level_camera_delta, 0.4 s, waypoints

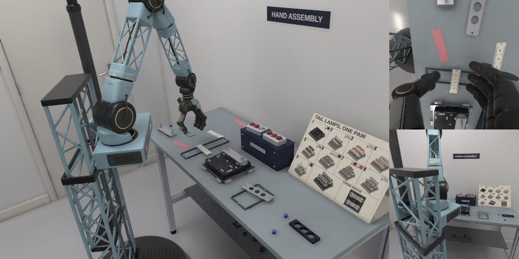R -98 821 1624, 1 100 0, 83 -1 56, 63, tips 0 -44 176, 30 42 178, 0 42 178, -30 42 178. Base. Camera 936, -5 46 89, 99 10 0

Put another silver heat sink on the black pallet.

R397514616501496501500t500500500i500500500m500500500r500500500 B500500500
